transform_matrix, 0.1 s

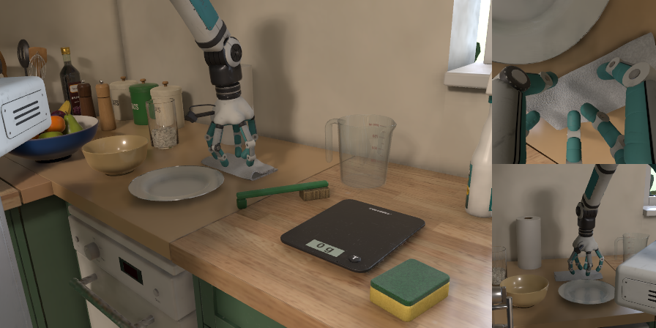R 567 -374 47, 7 -7 -100, 75 -66 10, 36, tips 0 -45 147, 54 -18 147, 10 14 147, -9 13 147, -54 -17 147. Camera -507 -408 390, 95 1 -32, -1 -100 -5
matrix: 0.659 0.749 0.067 0.567 0.752 -0.656 -0.072 -0.374 -0.010 0.098 -0.995 0.047; gripper: 0.036; thumb: 0.000 -0.045 0.147; index: 0.054 -0.018 0.147; middle: 0.010 0.014 0.147; ring: -0.009 0.013 0.147; little: -0.054 -0.017 0.147

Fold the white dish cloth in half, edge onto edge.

matrix: 0.570 0.822 0.020 0.547 0.822 -0.569 -0.019 -0.382 -0.004 0.027 -1.000 0.047; index: 0.054 -0.017 0.147; middle: 0.010 0.013 0.147
